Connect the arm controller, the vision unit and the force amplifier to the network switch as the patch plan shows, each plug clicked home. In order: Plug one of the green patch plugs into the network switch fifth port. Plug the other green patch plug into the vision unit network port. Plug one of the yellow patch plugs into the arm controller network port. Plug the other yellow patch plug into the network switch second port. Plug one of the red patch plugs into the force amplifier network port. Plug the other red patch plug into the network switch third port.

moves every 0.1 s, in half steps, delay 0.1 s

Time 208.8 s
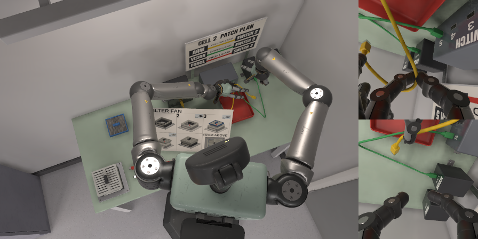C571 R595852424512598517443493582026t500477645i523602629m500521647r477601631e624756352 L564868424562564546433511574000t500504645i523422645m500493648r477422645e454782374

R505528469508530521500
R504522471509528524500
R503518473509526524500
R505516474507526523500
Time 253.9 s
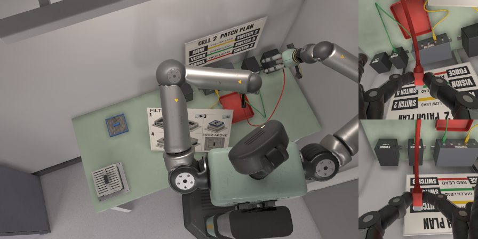C571 R610807428480588542409500458010t500484645i523586642m500511646r477578645e680737351 L560807394503593537400500509009t500515645i523423646m500488646r477413641e489714360

hold
hold
hold
hold
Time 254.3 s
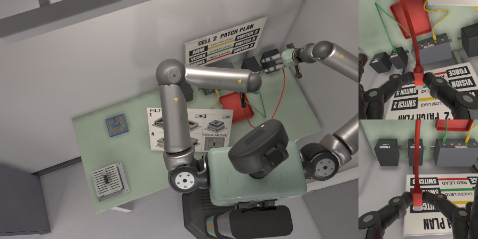C571 R610807428480588542409500458010t500484645i523586642m500511646r477578645e680737351 L560807395503593537400500509009t500515645i523423646m500488646r477413641e489714359

hold
hold
hold
hold
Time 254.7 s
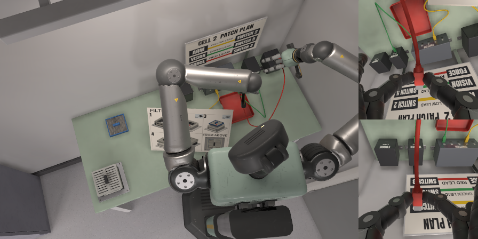C571 R610807428480588542409500458010t500484645i523586642m500511646r477578645e680737351 L560807395503593537400500509009t500515645i523423646m500488646r477413641e489714359

hold
hold
hold
hold
